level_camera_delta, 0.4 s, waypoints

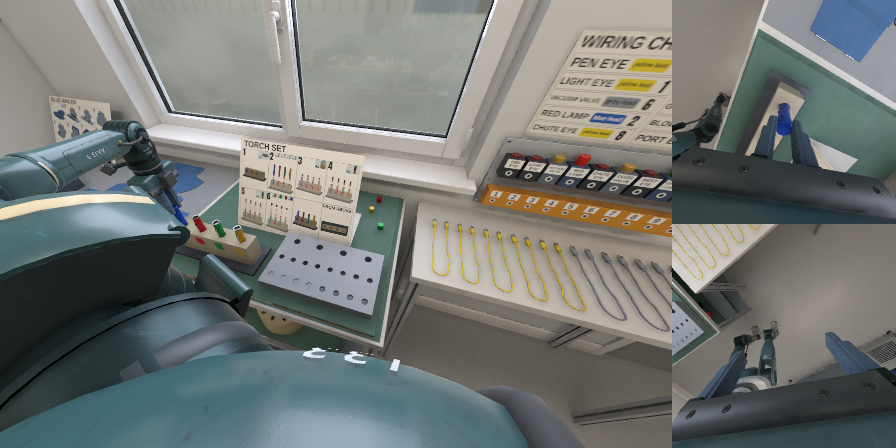R 481 89 -10, 0 100 0, 79 0 -61, 110. L -471 416 500, -1 100 0, 6 0 100, 20. Base. Head 38 44. Camera 588, 0 70 72, 100 0 0

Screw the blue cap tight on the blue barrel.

R500500500 L500500500499604499494 B500500500 E499500
